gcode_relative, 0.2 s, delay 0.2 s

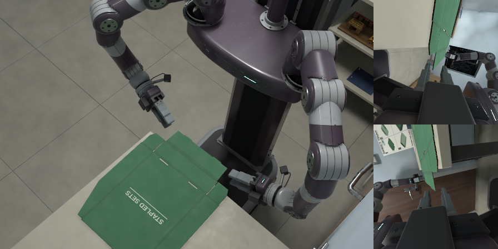R 302 -117 875, 20 93 -32, 0 -33 -95, 28. L 322 183 880, 10 -94 -32, 0 -32 95, 28. Base. Camera 964 441 2192, -44 -32 -84, -65 76 5

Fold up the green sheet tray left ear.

T1 G91 G1 X0.8 Y3.5 Z-2.8 A4.5 B-0.2 C-1.1 S28.0
T2 G91 G1 X0.4 Y1.3 Z-4.0 A-4.8 B-0.4 C0.8 S28.4
